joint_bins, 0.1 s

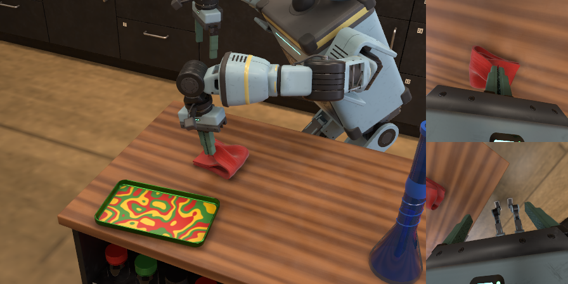R joints 151 7 -87 80 -62 101 -103, 459 20 205, 0 0 -100, 0 -100 0, 110. L joints -31 140 62 78 -68 96 74, 562 329 64, -17 10 -98, 65 -73 -19, 3. Torso joints 343. Camera 965 1403 891, -29 -76 -57, -94 35 1

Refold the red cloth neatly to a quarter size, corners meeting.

128 128 128 128 128 128 128 255 128 129 127 127 127 128 128 0 128
